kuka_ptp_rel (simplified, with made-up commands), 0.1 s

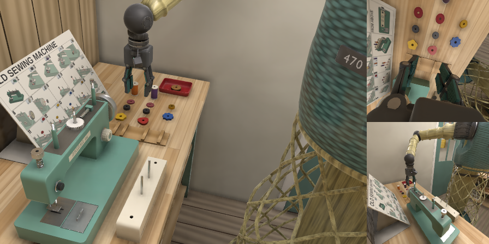R joints 91 115 56 125 69 64 -35, 298 -625 152, 0 0 -100, -77 64 0, 54. Torso joints 845. Base. Camera 634 264 694, -41 -70 -58, -89 45 9

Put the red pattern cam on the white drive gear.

PTP_REL {A1 -0.09, A2 -0.40, A3 -1.80, A4 -0.76, A5 -0.96, A6 -1.76, A7 0.27}
